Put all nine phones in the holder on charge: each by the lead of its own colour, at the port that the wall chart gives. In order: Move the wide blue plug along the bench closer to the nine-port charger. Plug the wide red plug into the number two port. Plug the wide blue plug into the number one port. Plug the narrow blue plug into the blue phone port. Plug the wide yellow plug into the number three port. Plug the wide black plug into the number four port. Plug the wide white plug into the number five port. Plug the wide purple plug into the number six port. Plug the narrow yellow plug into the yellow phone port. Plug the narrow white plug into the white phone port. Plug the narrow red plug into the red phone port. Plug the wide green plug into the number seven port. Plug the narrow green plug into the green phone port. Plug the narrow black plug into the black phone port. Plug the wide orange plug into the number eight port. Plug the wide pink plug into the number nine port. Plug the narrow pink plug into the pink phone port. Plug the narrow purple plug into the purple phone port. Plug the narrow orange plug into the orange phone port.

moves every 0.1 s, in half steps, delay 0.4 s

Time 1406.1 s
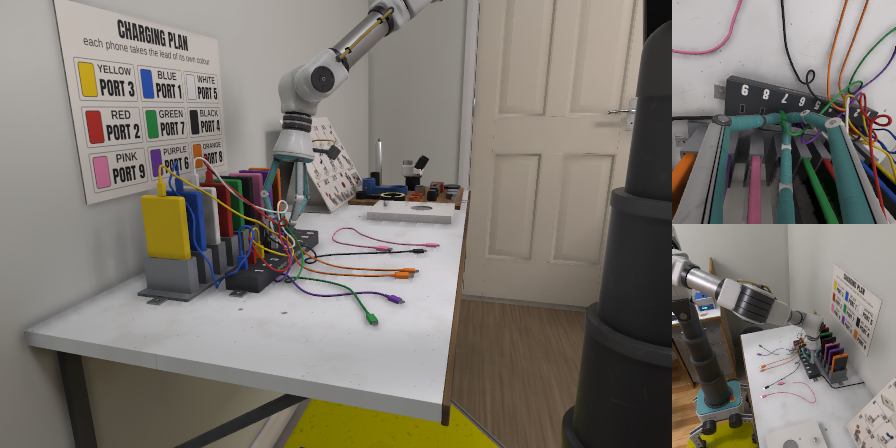C514 R472556464487597481449477417001t500490696i506503699m500505698e554429495

R503498500
R503502500
hold
hold
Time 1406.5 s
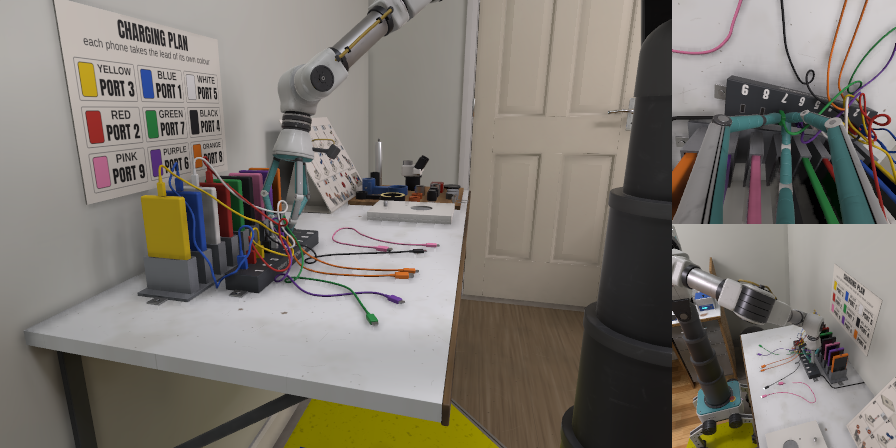C514 R472556464487597481449477417001t500490696i506502699m500504698e554429496

Rt500505497i480489489m515487490
Rt500490500i510506500m485504501
Rt500487500m485505501
Rt500489501
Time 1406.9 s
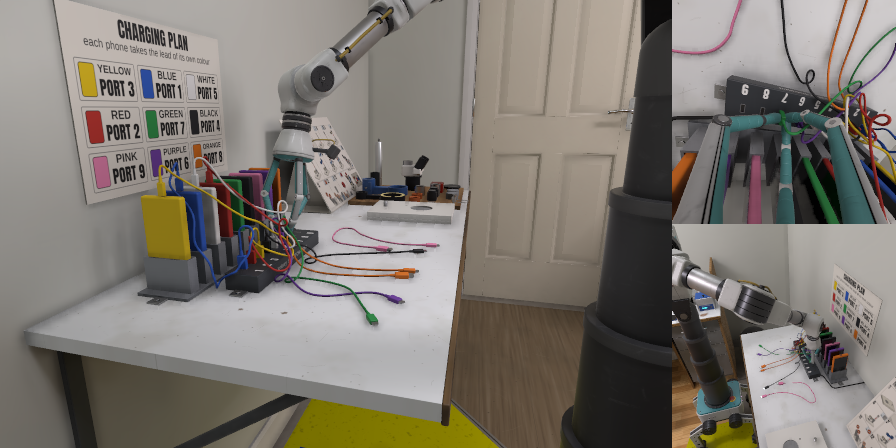C514 R472556464487597481449477417001t500490696i506502699m500504698e554429496

Rt500499501m491504501
R504502501t500503502m497501501
Rt500503502m500500501
Rt500500502m502499500
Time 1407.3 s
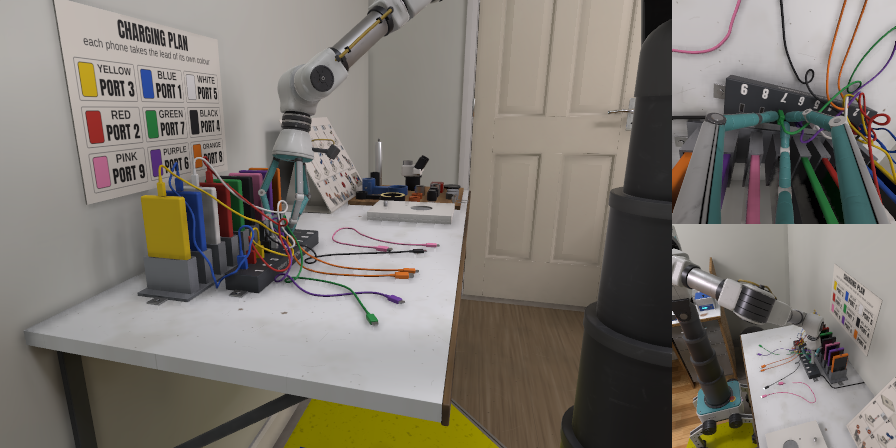C514 R472556464487597481449477417022t500478696i514507699m487508699e554429495

hold
hold
R503486500
R503472500
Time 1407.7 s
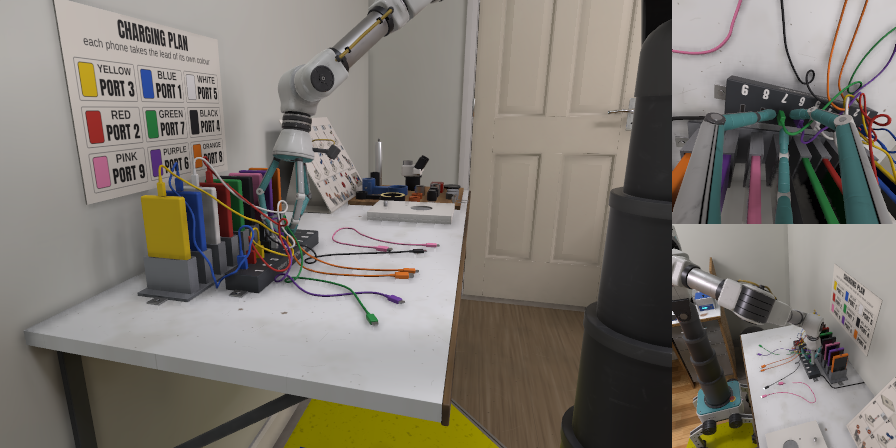C514 R472556464487597481449477417025t500479698i515508699m483509700e554429496

R503456502
R509448504e510468513
R518436509500502500500e520460520
R533424512500506497500e532454527
R550424503499518494500e543458530
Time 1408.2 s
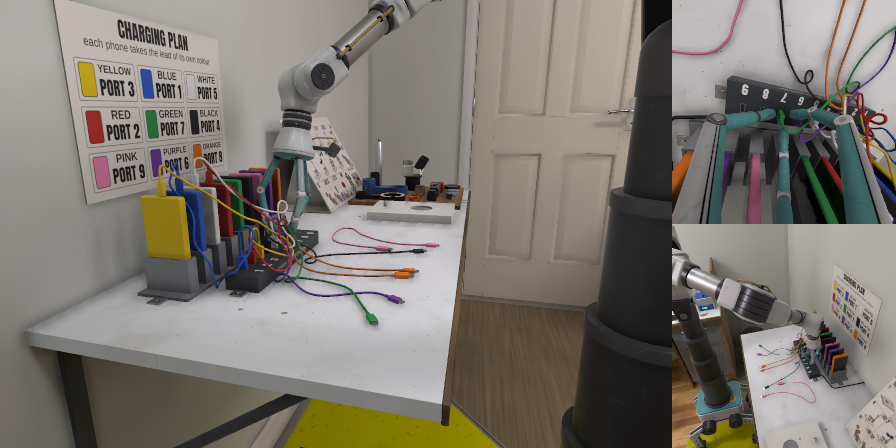C514 R472552464487597481449477417025t500478699i515508699m484509700e555427497

R566430489497530490500e548462529
R570446473497540488500e539468522
R566460465496544485500e531476516
R555474456498546483500e517490508
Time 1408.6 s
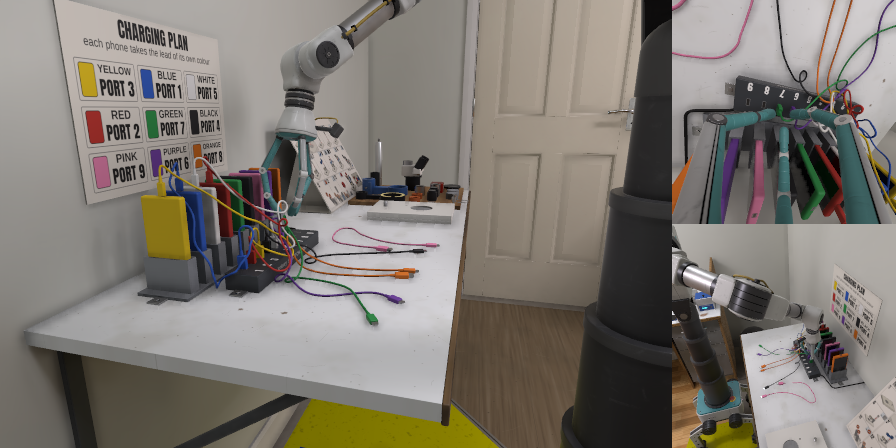C514 R477540465487597481446477419025t500478699i515508699m484509700e562419502

R546482452498546483500e502498501
R538490446496546485500e492502497
R532498444496544485500e485506494
R528502443496544485500e476508489
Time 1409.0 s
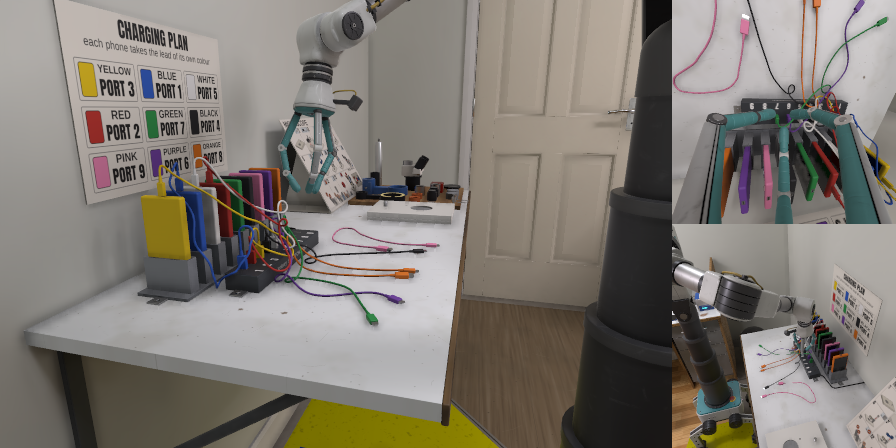C514 R488532460490598483426481436025t500478699i515508699m484509700e569414506

R523504440496544485500e466508485
R521508438496546485500
R522508437498546486500
R519510437498546486500
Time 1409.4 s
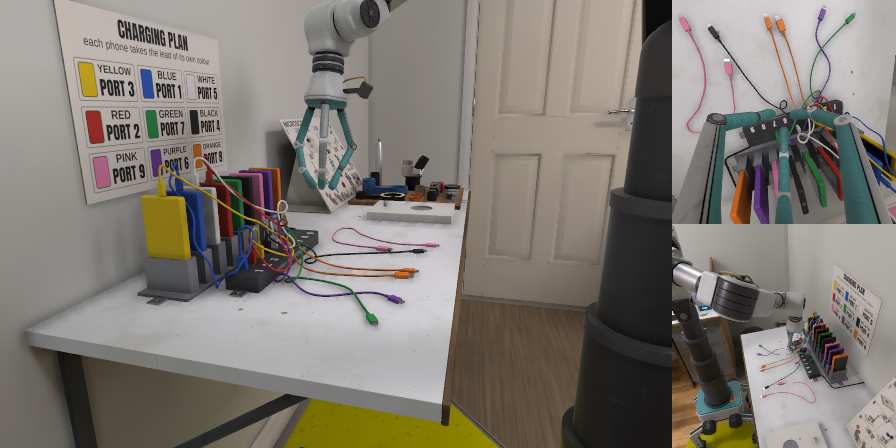C514 R493530452494598483411487455025t500478699i515508699m484509700e568415505

R519508437498546486500
R518510439496546485500
R518510439496546485500
R519512442496544485500
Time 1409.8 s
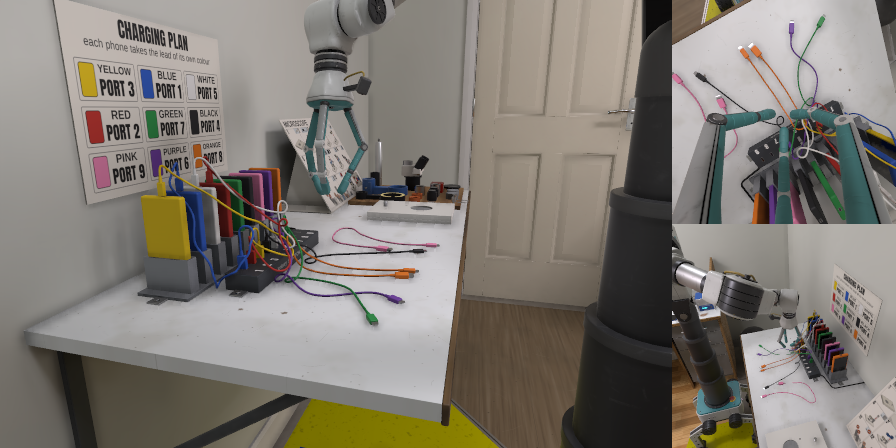C514 R497531440498599483401496485025t500478699i515508699m484509700e564417503

R519514442498544486500e467520478
R518516443498544486500e467518478
R516518442498546486500
R516522445496546485500
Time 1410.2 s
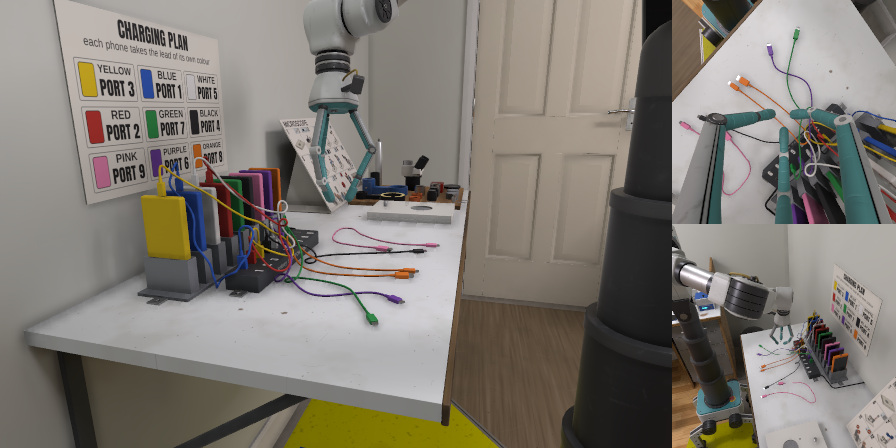C514 R500533430502598481400504509025t500478699i515508699m484509700e559420500

R515524446496546485500
R516524449496546485500
R516526449498546486500
R514528451498546486500
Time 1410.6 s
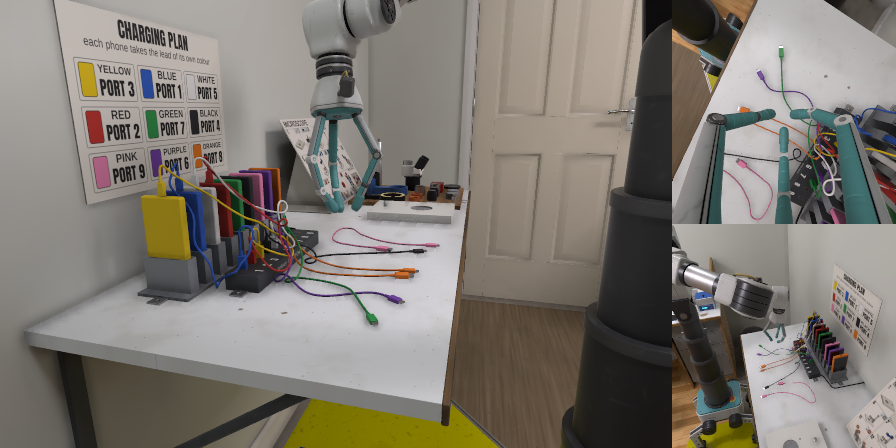C514 R503535420505598479407512535025t500478699i515508699m484509700e554424497

R514532451498544486500e480532477
R513534452498544486500e482534477
R513534452497544488500e485536476
R514538451497546488500e490540477
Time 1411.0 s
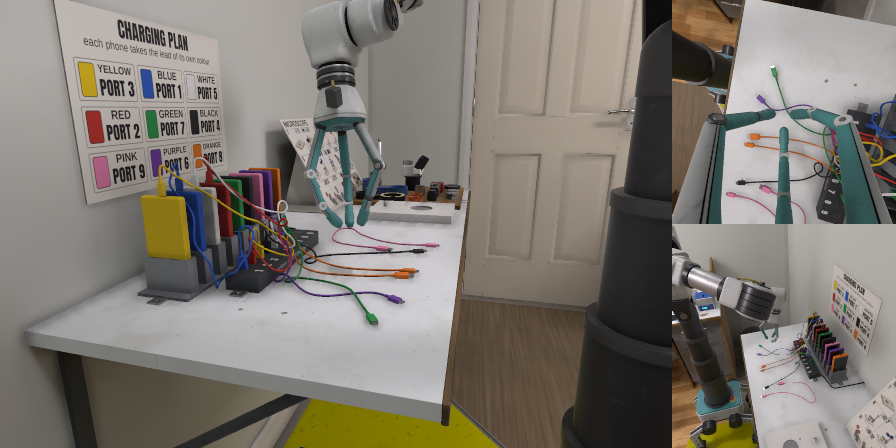C514 R505539411508597476422521558025t500478699i515508699m484509700e551430493

R516542452497546488500
R516552455498544486500
R517560458497540488500
R518570463497534490500
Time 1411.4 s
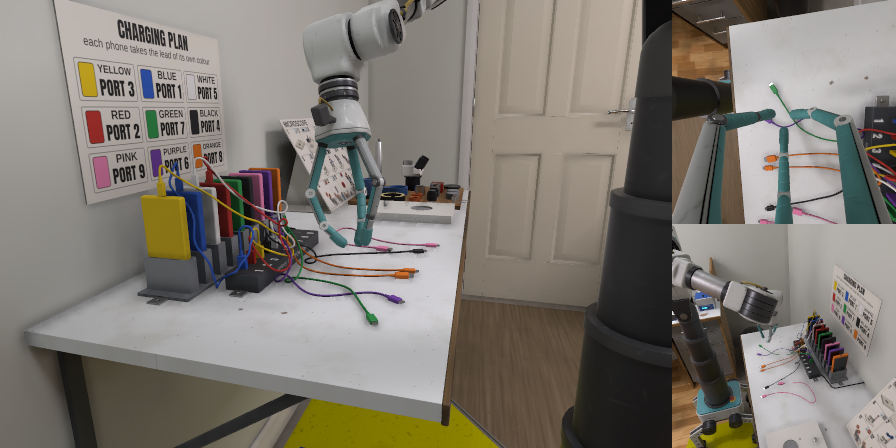C514 R507545402510596472442528577025t500478699i515508699m484509700e549436490

R519572474498526493500
R514554485498516496500
hold
hold
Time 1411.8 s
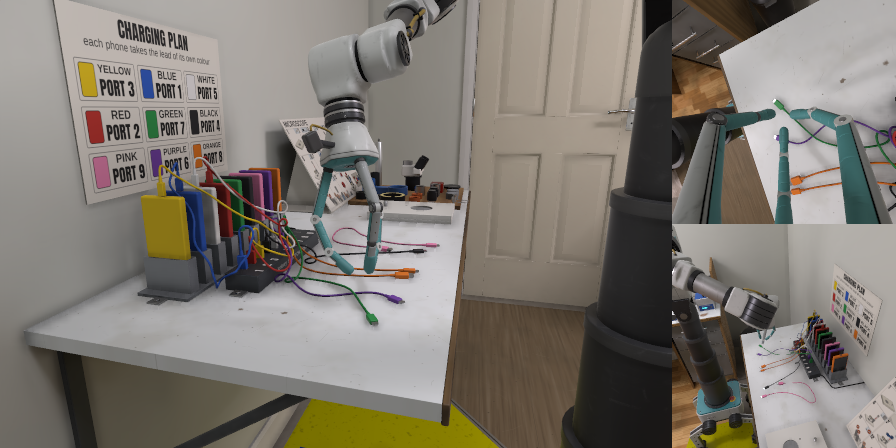C514 R509554394510594469466533588025t500478699i516508699m484509700e548446485

hold
R504502501
Rt500504501i494497501m506497500
hold
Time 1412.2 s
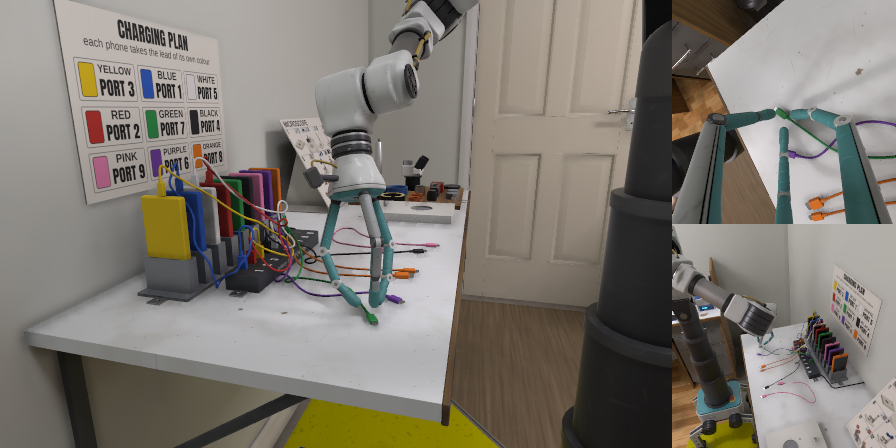C514 R511562391510594467475534591025t500478699i516508699m484509700e550451483

Rt500503500i495498500m505497500
hold
hold
hold
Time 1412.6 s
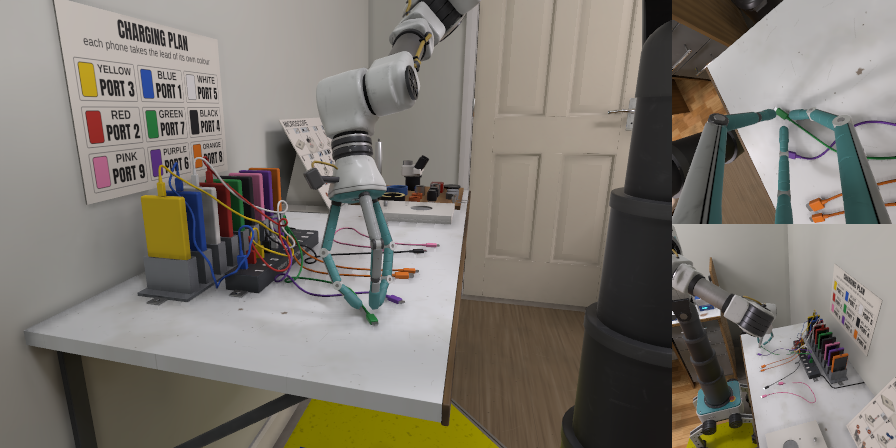C514 R511562391509594467475534591015t500482700i510506700m490506700e550451483

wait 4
R500508503
R500514503
R499520504
R501520506
Re490500493
hold
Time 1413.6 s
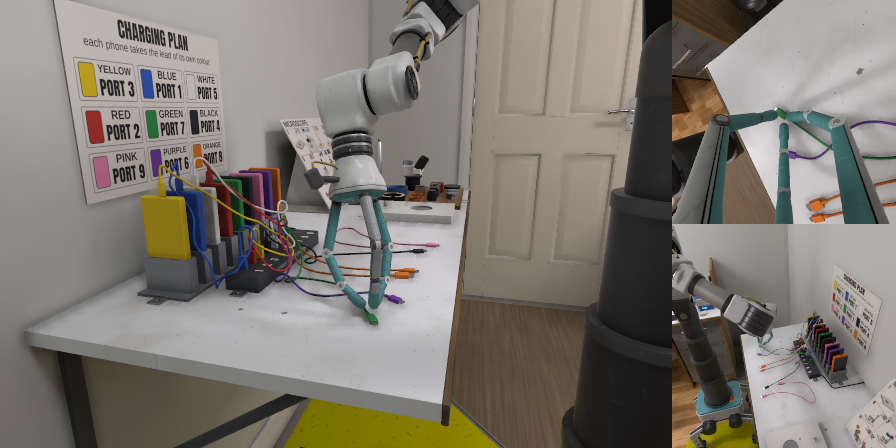C514 R511562391509594467475534591013t500483700i509505699m491505700e550451483

R502502501
hold
hold
Ri498499500m502499500
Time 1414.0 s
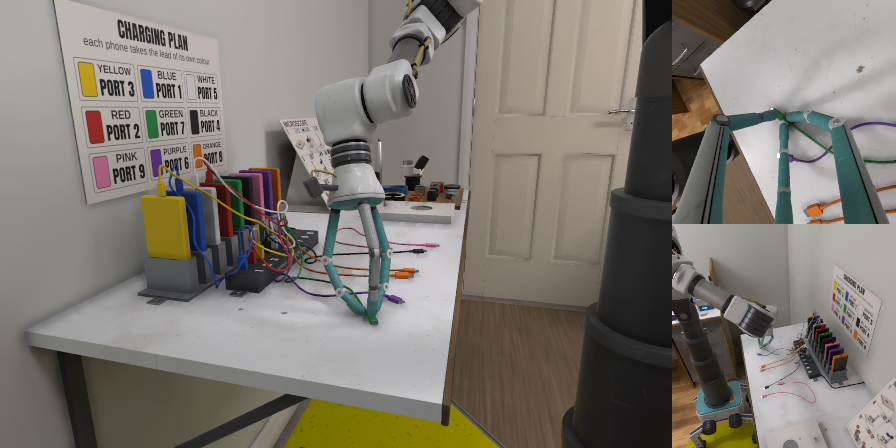C514 R511565392510594467475534591013t500483700i509505699m491505700e549452482

hold
hold
hold
hold
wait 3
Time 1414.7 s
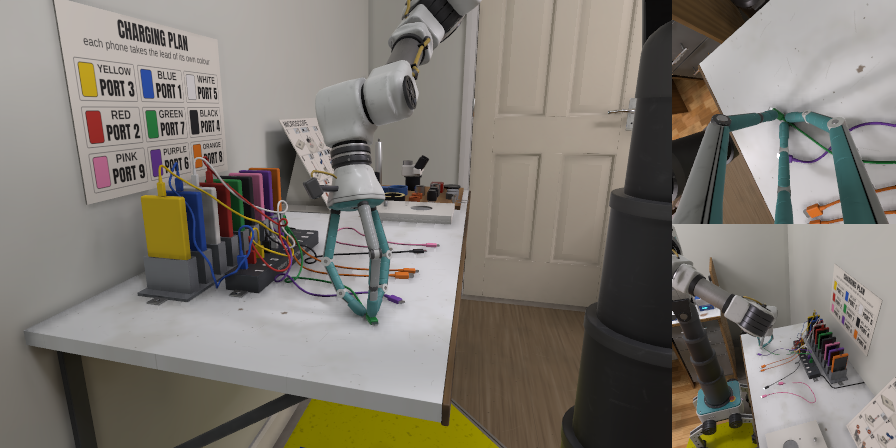C514 R511565391509594467475534591010t500483700i508504699m493504700e549451482

hold
R504502498
R504502495500498500500
R503502492500486500500
R502500491500472500500
R501500488500460500500
R501500488500456500500
R504500488500454500500
R506502489500456500500e456486462
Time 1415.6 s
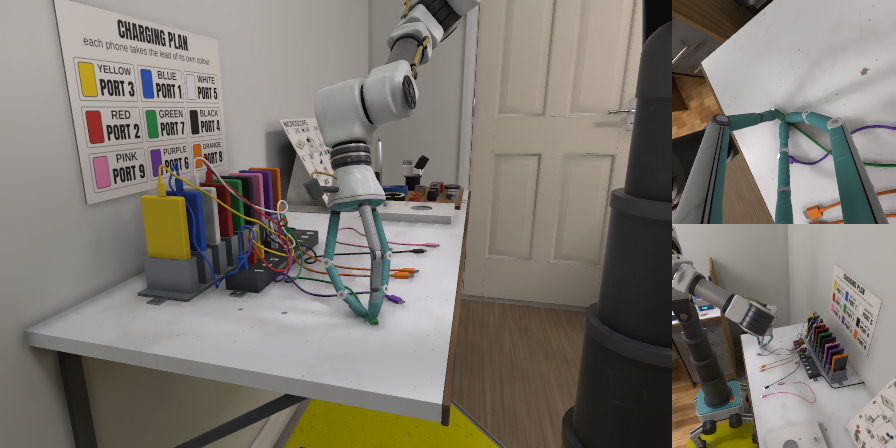C514 R511565390512594468469535589010t500483700i508504699m493504700e547451481

R508502489500456500500
R507502490500456500500
R510502490500456500500
R510500493500456500500
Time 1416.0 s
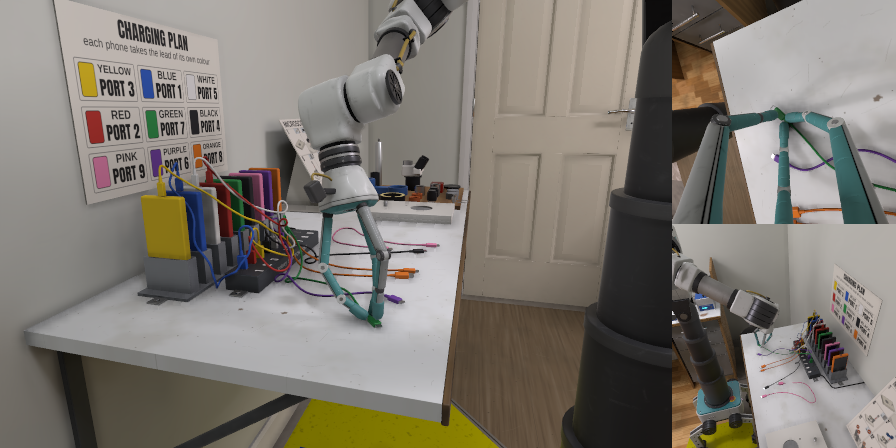C514 R512565388521594472444535576010t500483700i508505699m493504700e541449476

R512500491502456501500
R512500491502456501500
R517502490500456500500
R520502493500456500500e472492464
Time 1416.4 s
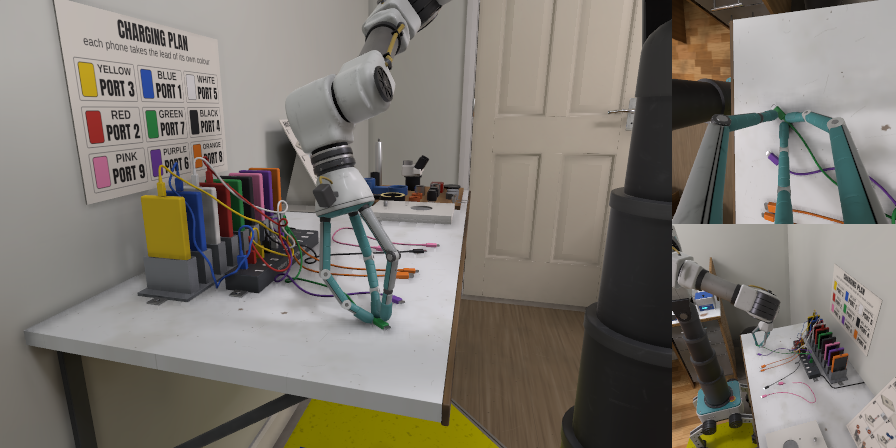C514 R513565387527594478428535561010t500483700i508505699m493504700e535448470

R522502497500456500500
R522500497500458500500
R526500499500470500500
R529502502500482500500
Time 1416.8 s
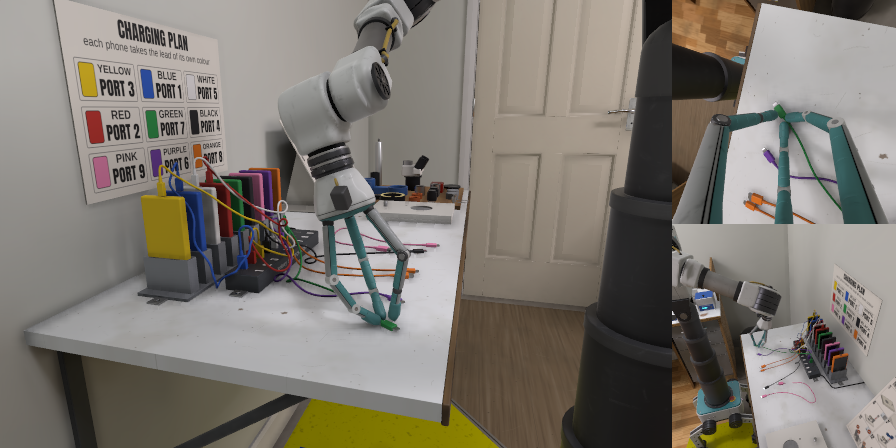C514 R516565386532594487414534537010t500483700i508505699m493504700e531447465

R531502506500492500500
R531502506500496500500
R529502504500496500500
R529502504
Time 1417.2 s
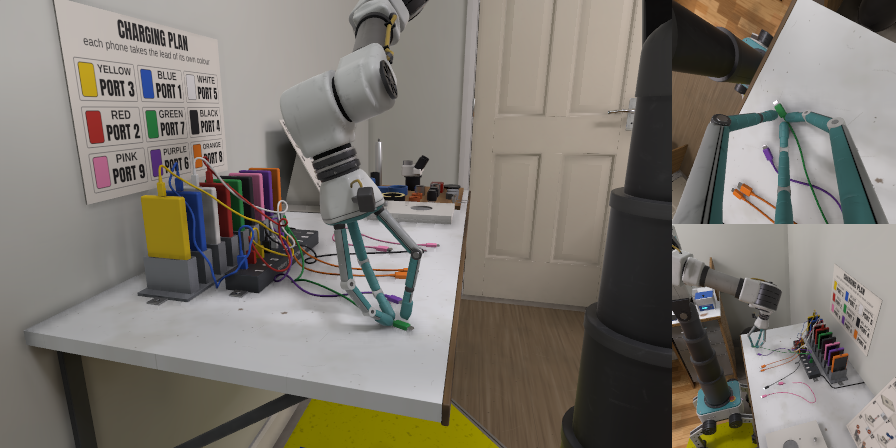C514 R520565386533594492409534522010t500483700i507505699m493504700e529446462

R529502504500496500500i500499500
R530502507
R531500506500496500500
R528500506
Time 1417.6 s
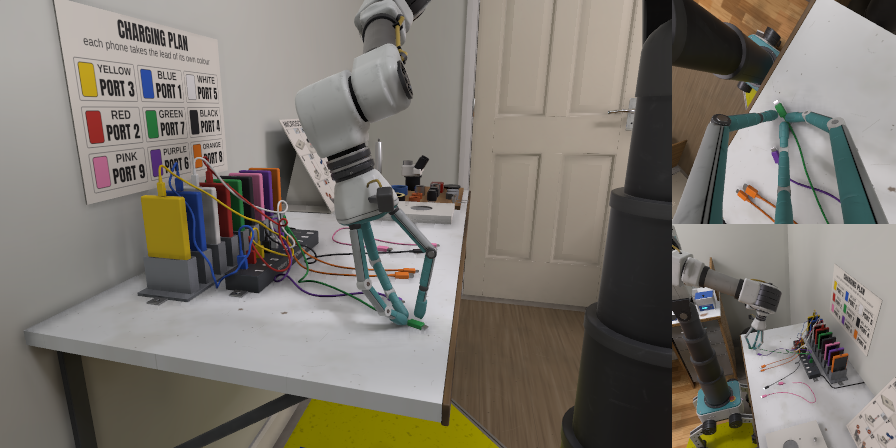C514 R525565386534594493408534520010t500483700i507505699m493504700e530446464

R520500503
hold
hold
hold
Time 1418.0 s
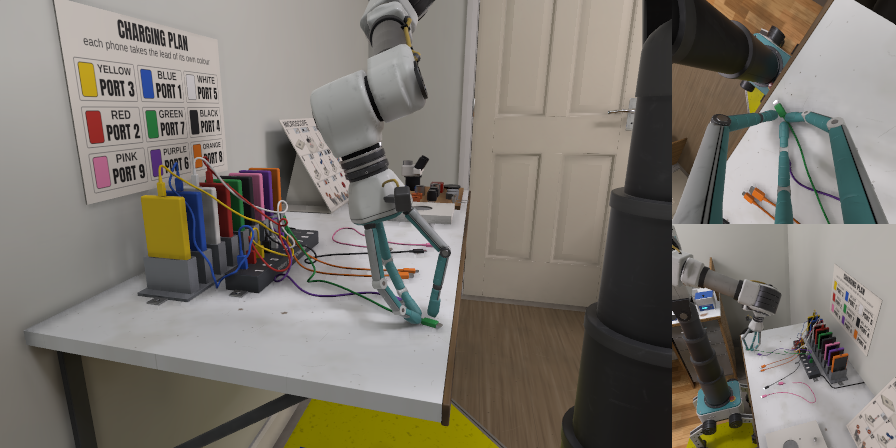C514 R530565387534594494408534518010t500483700i507504699m493504700e531447465

R503502500500514500500
R504502501500530500500e511502516
R504502501500542500500
R506502499500546500500
R506502499500548500500i500501500
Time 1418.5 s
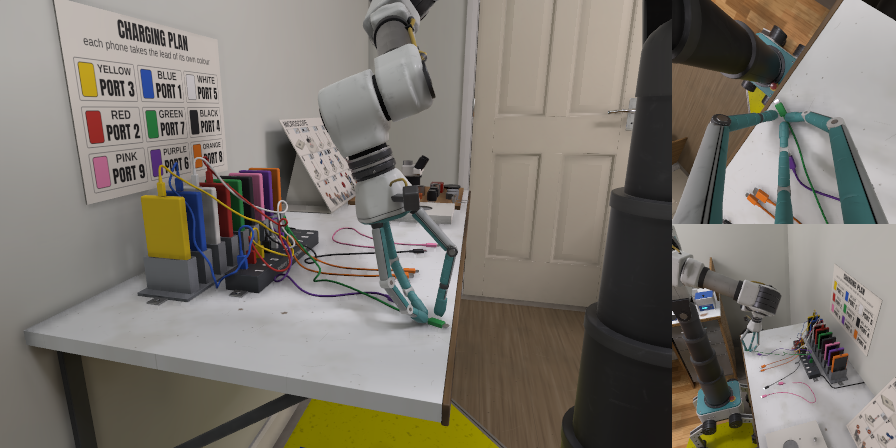C514 R530565387534594493408534519010t500483700i507504699m493504700e532447466

R506502499500546500500
R504502501500532500500
hold
R503502500
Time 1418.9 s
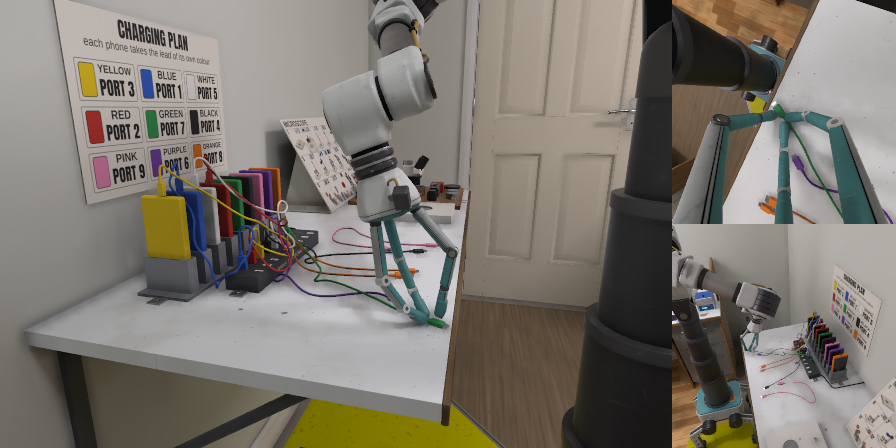C514 R531565386531594485416534542010t500483700i507504699m493504700e536448471

hold
hold
hold
R511500498
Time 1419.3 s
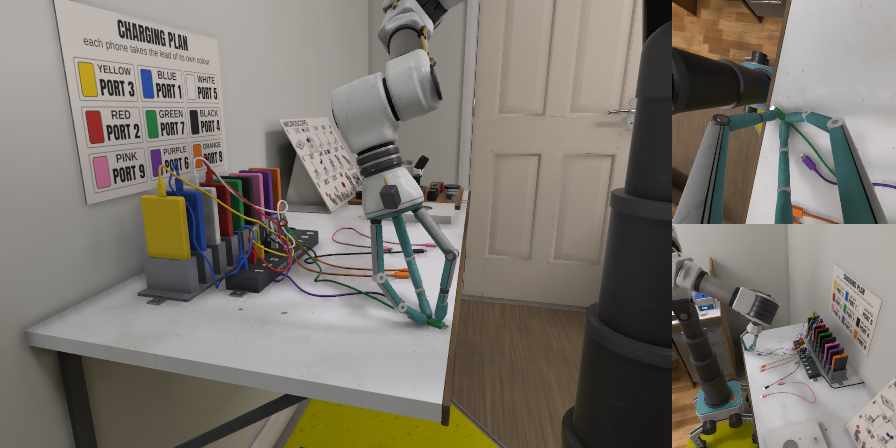C514 R531565386529594481423535554010t500483700i507505699m493504700e539450474

R519500492
R526502489
R525502486
R525502486e498504493
R524502488e498504493
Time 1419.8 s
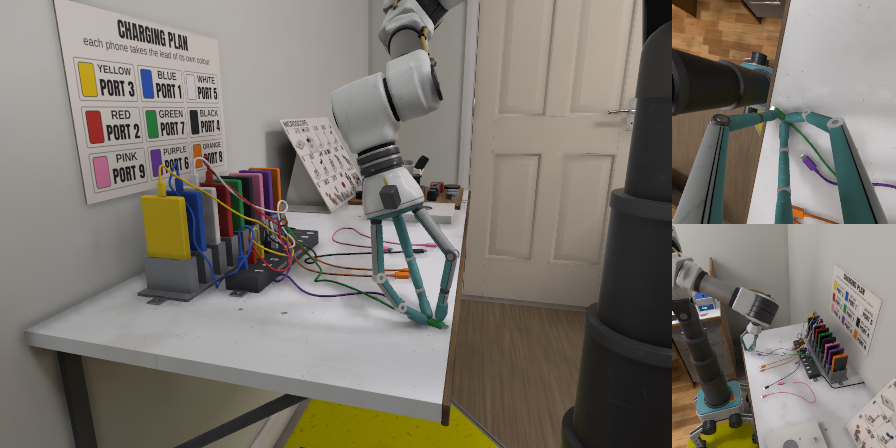C514 R532565386529594481423535554010t500483700i507505699m493504700e540450474

R519502492e498500496
hold
Ri500499500
hold
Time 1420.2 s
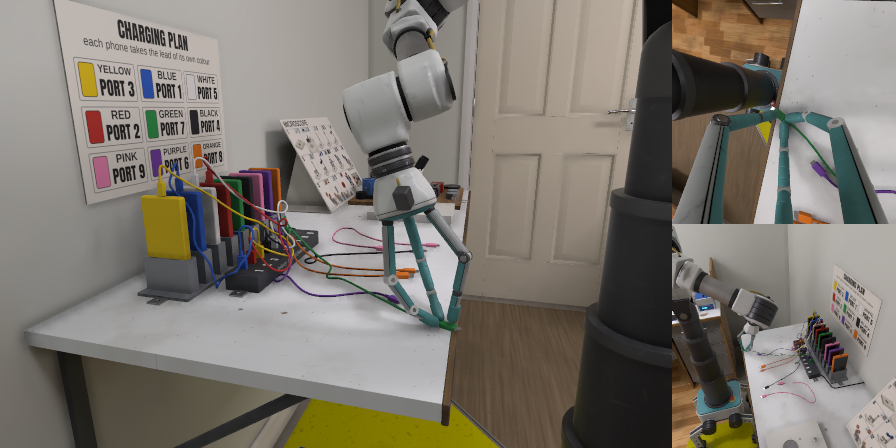C514 R535565383529594481423534554010t500483700i507505699m493504700e540451473

hold
R502502501508502513500
R502502501515500524500
R502500497516490525500
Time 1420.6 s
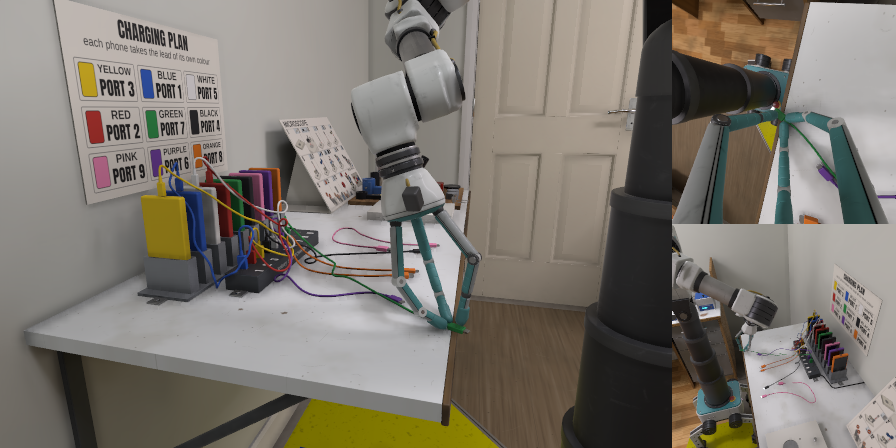C514 R537565382529594481423534554010t500483700i507505699m493504700e540452473

R500500493511474518500
R496502492506462509500e462488464
R496504492502454504500m500501500e458480463
R496504492500452500500e457478460
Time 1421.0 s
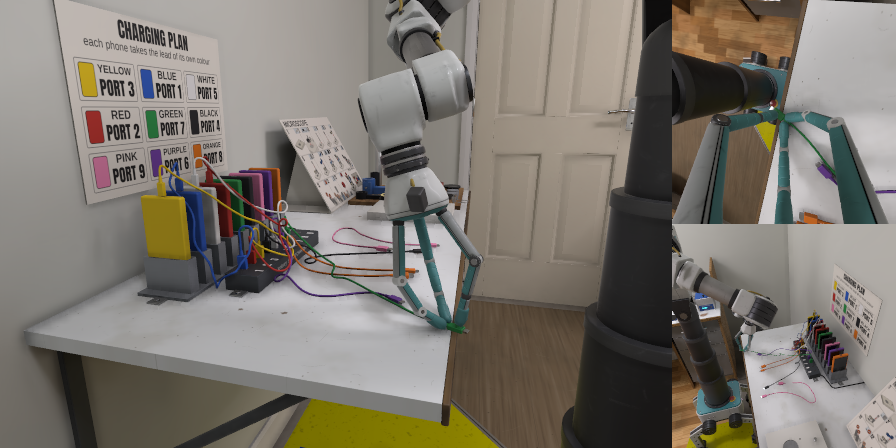C514 R536565383520597487420524555010t500482700i508504699m493504700e540453472

R498504493500454500500m501502500e462480464
R499504494500466500500m502502499
hold
Rm503501499
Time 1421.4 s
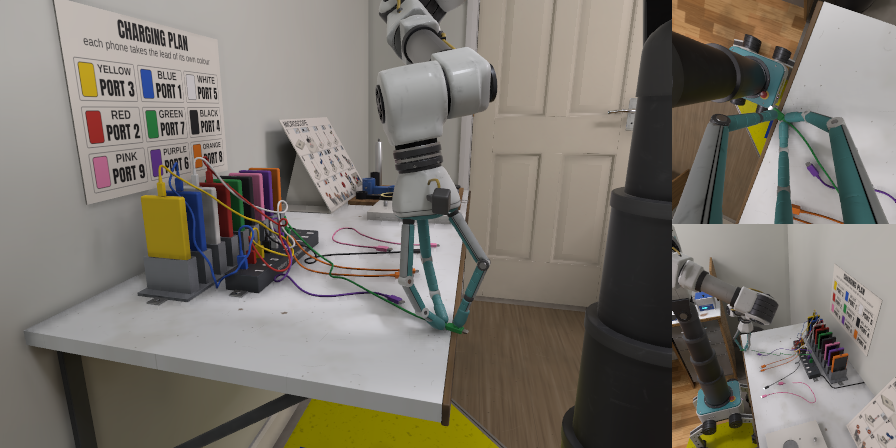C514 R536565382518598494408519534011t500482699i508504699m492504700e534451467

Rm503500499
hold
Ri506504500m495503500
Rm493504500
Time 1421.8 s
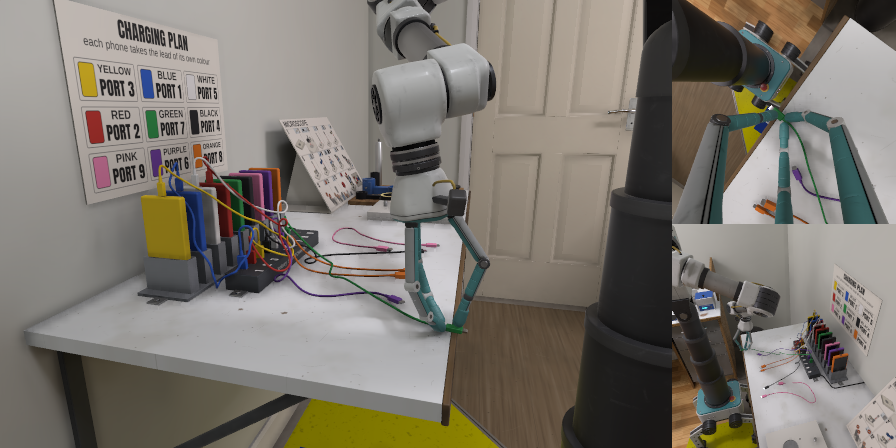C514 R535565381519598497404519520011t500482699i508504699m492505699e531449463

Rm493504500
Rm498501500
Rm501499500
Rt500502500m502499500
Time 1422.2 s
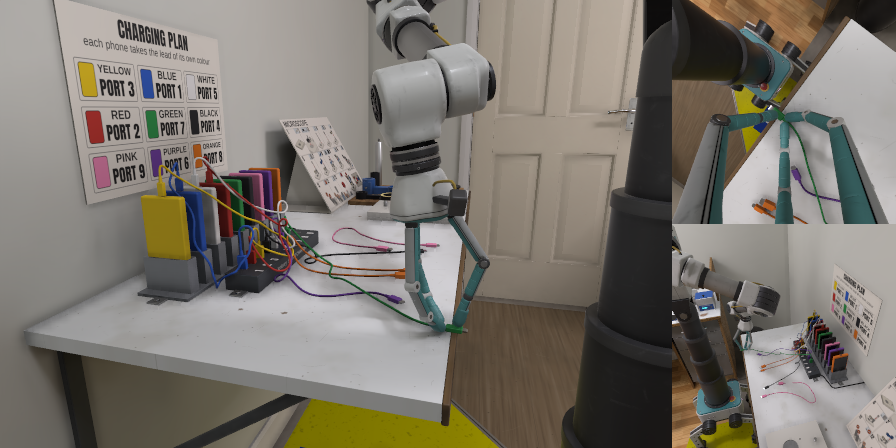C514 R535565381519598497404519520015t500482699i511506699m490507699e531449463

hold
Rt500503500
hold
Rt500503499
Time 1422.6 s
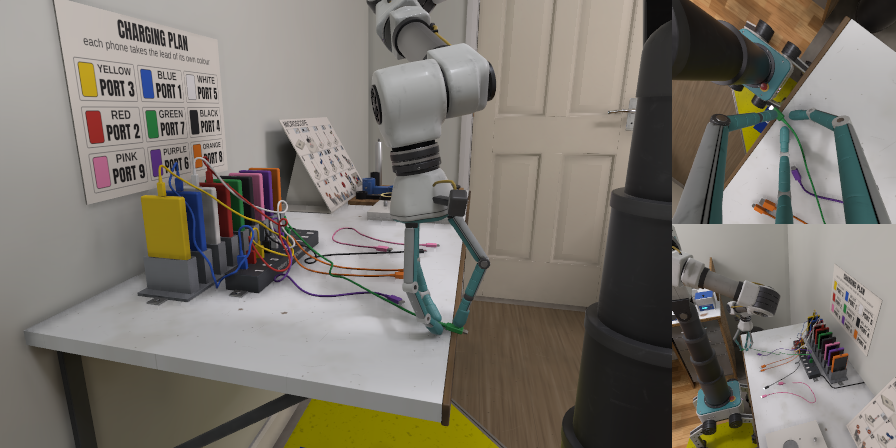C514 R535565381519598497404519520020t500482700i514508699m487508699e531449463

Rt500503499
Rt500503499
Rt500501499
hold
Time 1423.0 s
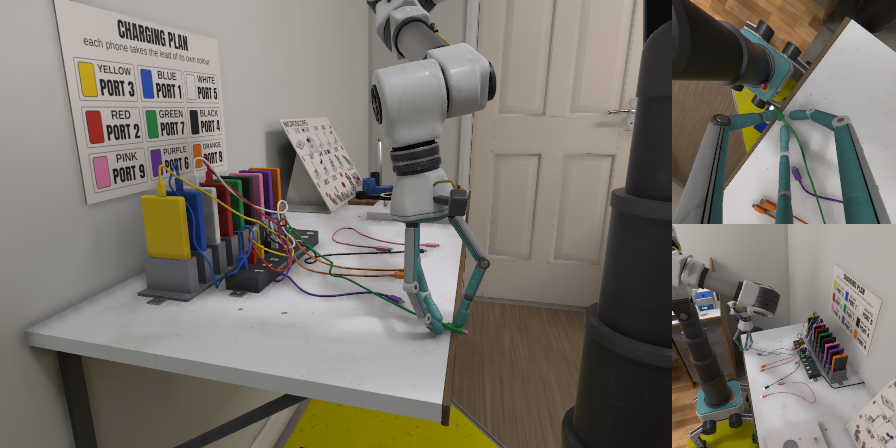C514 R535565381519598497404519520019t500483700i514508699m488508699e531449463

R503504502499502502500t500499500
R506502502501510506500t500497502
R509502502503518510500t500496503
R509504502503516512500
R510504500504510515500
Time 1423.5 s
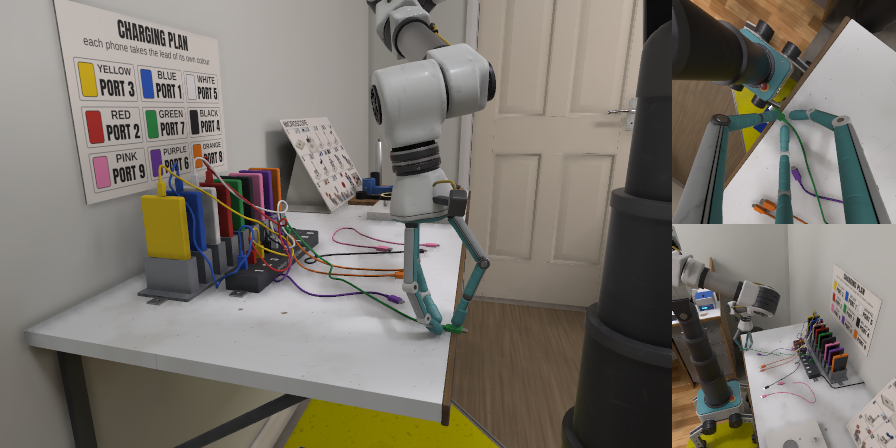C514 R535565381519598497404519520018t500484698i513508699m488508699e531449464

R511504498505504516500t500502499
R511504498504502518500t500505498e518530499
R511504498506500519500t500505497e524536501
R510504500504500521500t500505497e530540500
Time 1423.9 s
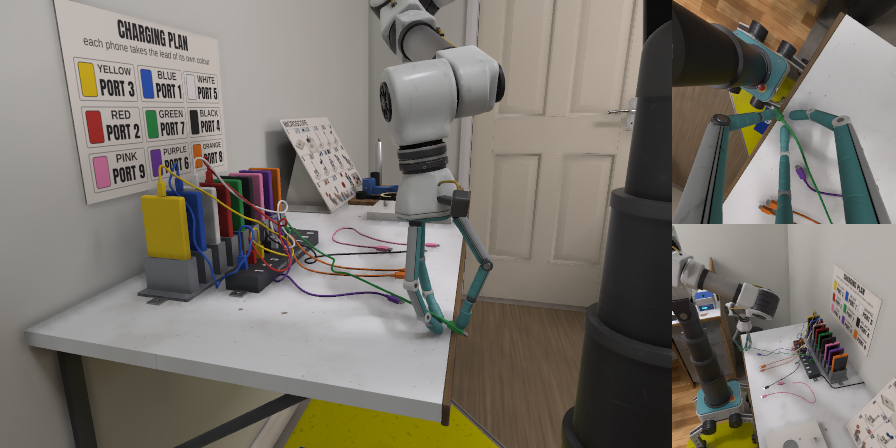C514 R536565381514599497405514528021t500480701i514508699m488508699e534452465

R508504499506500522500t500505498e528540496
R508504499506500522500t500503500e531542496
R508504499508500523500t500502501e535546494
R507506500508500523500t500502502
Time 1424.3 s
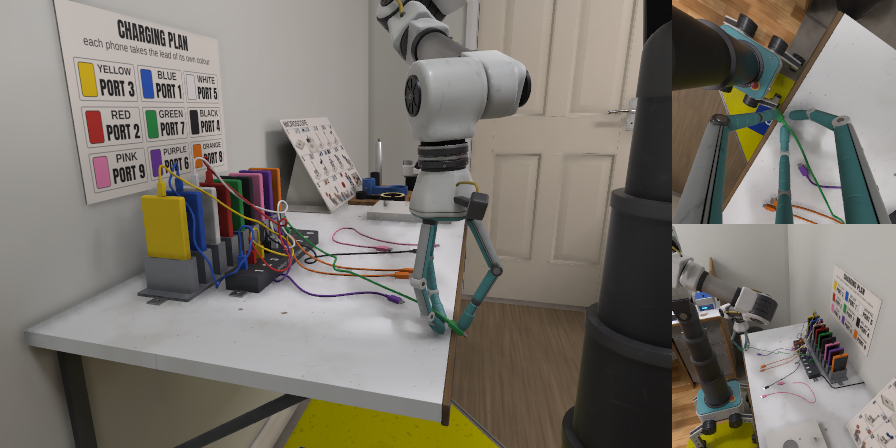C514 R537565381502600500404502529018t500483698i514508699m488508699e538457465

R507506500508500523500t500502502e528542489
R506508499508500523500t500501502
R504508501506500522500t500501500e533542490
R504506501506500522500t500503498e533536490
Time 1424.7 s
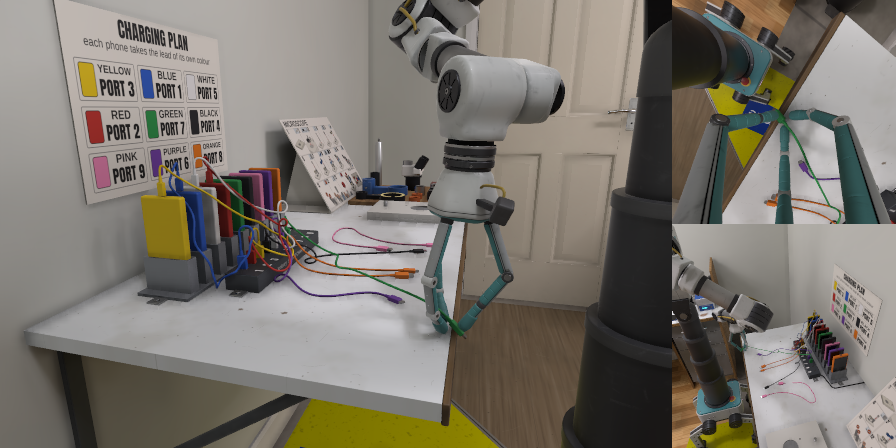C514 R538565380492600503405491529018t500483699i514508699m488508699e543464465

Rt500502498
R500504503503500510500t500502497
Rt500503497
Rt500505497
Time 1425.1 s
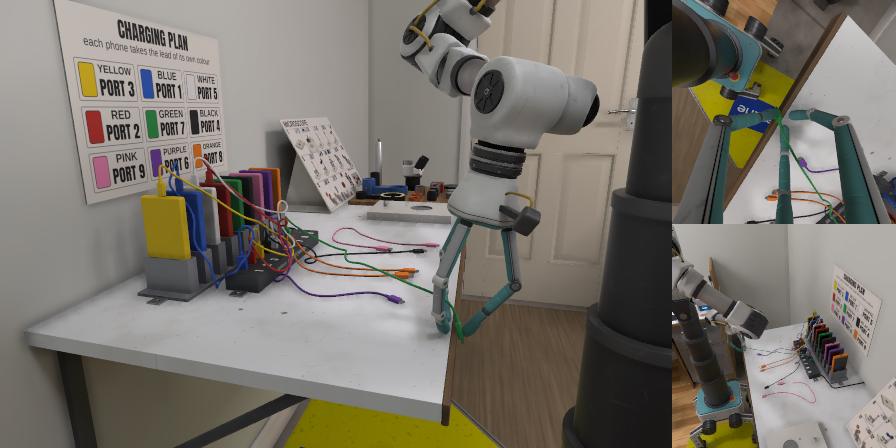C514 R538566380480598507406479528020t500480701i514508699m488508699e549471463

R499502502t500507499
Rt500505501
Rt500504502
Rt500504502
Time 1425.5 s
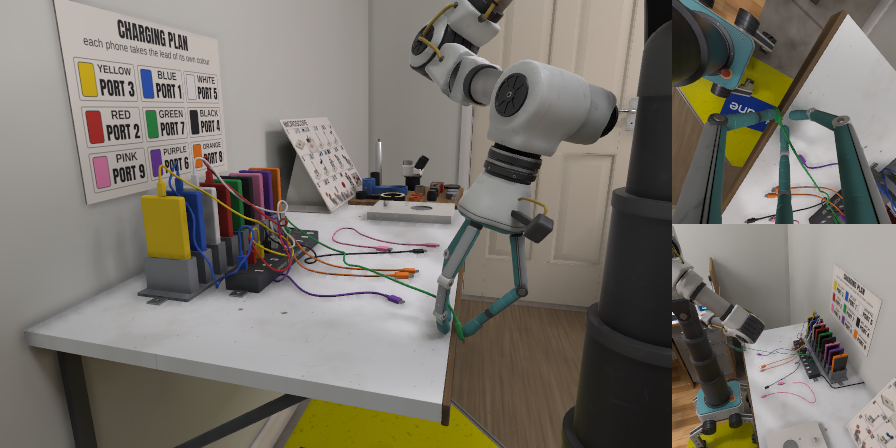C514 R538566380475596508408473528020t500481698i514508699m488508699e550473462

hold
Rt500507499
Rt500507497
Rt500504497
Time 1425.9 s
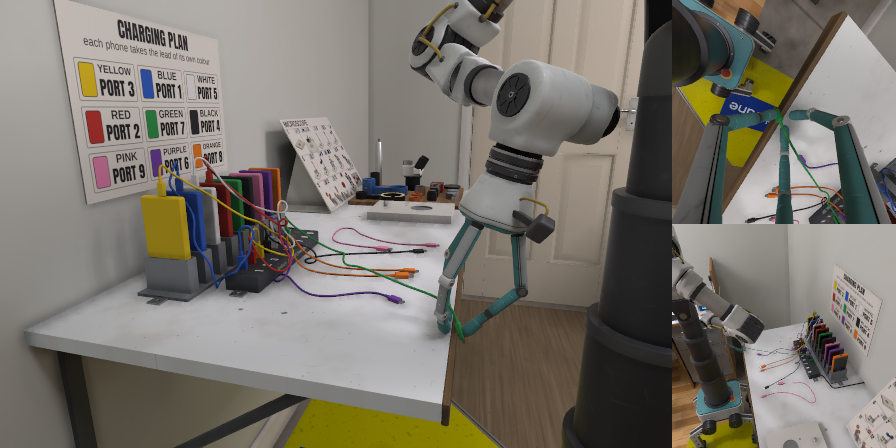C514 R538566380475596508408473528020t500481701i514508699m488508699e550473462

Rt500502497
Rt500503497
R498502503t500505498
Rt500507499
